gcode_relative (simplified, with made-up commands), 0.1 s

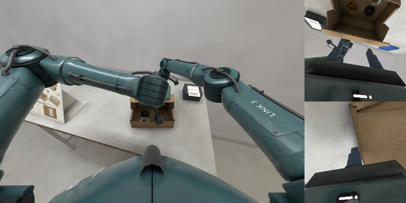R 597 -24 89, -14 26 -96, -99 0 14, 0. L 440 -1 247, 75 0 -67, 0 100 0, 72. Base. Head 0 45. Camera 111 0 529, 71 0 -71, 0 -100 0

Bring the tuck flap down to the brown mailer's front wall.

T1 G91 G1 X-3.3 Y-0.3 Z-3.2
T2 G91 G1 X-6.5 Y0.3 Z-12.1
